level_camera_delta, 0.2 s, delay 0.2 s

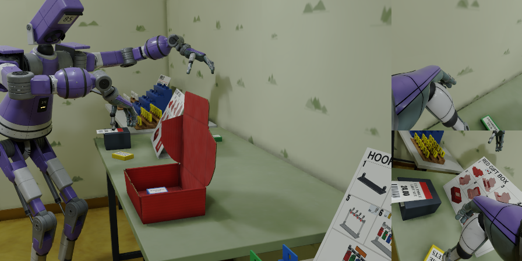R -316 376 1884, 0 100 0, 63 0 78, 72, tips 15 3 125, 21 90 126, 4 90 125, -12 91 122. L 18 196 2293, 8 81 -57, -100 7 -4, 96, tips 15 13 123, 21 -105 124, 4 -106 125, -12 -107 122. Base. Camera 1305, -1 21 98, 100 3 0

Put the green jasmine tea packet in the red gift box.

R500500499500500500501t500499500i500501500m500500500r500500500 L500500499t500500500i500499500m500500500r500500500 B496517492
